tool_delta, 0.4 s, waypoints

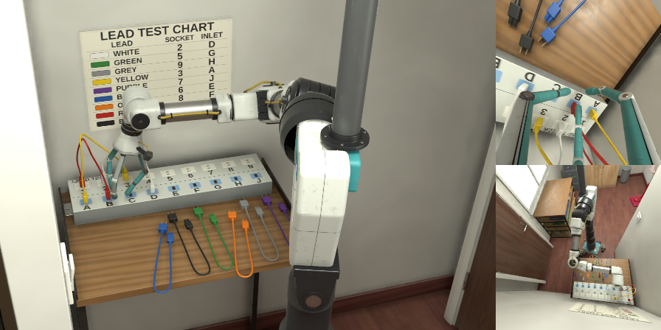R -333 1190 1626, -23 97 -6, -93 -24 -30, 35, tips 0 -24 200, 20 12 200, -21 12 199. Base. Camera 2116, 2 56 83, 100 -3 0

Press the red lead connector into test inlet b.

R449494505499501499501t500500499i500500499m499500500 B500500500
